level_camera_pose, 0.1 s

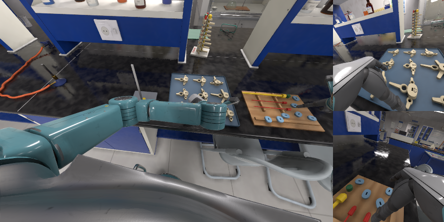R 703 427 313, 8 90 44, 98 0 -18, 72, tips 15 -12 123, 16 106 124, 6 43 74. L 159 424 316, 40 87 28, 57 1 -82, 72, tips 15 12 123, 15 -105 124, 6 -44 74. Base. Head 13 55. Camera 506, 0 82 57, 100 0 0
R676607328508590544598500482072t500500500i500500500m500500500 L540606329540587528557501418072t500500500i500500500m500500500 B500500500 E500500

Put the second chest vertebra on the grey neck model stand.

R676607328508590544598500482071 Li500500501 B497543487
